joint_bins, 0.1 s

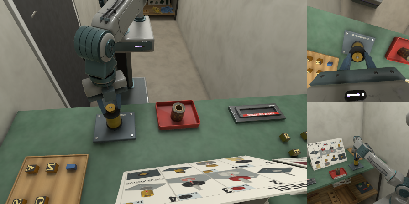R joints -29 61 -63 66 52 80 134, 699 1 127, 0 0 -100, -32 95 0, 40. Torso joints 515. Camera 1046 75 562, -63 12 -77, 13 99 4

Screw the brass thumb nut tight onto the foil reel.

130 125 135 128 122 125 88 107 128
